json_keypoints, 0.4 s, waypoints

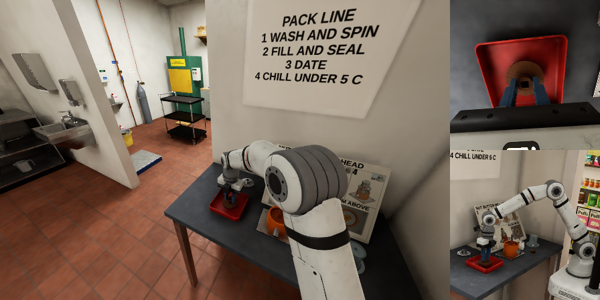R 459 404 44, 0 0 -100, 0 -100 0, 27. Base. Camera 4 192 609, 76 40 -51, 47 -89 0
{"arm": {"points": [459.2, 403.7, 164.3, 459.4, 427.9, 44.4, 459.4, 380.6, 44.2]}, "base": [0.0, 0.0, 0.000]}

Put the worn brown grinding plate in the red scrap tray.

{"arm": {"points": [459.1, 403.7, 160.9, 459.2, 414.2, 41.0, 459.2, 394.2, 40.9]}}
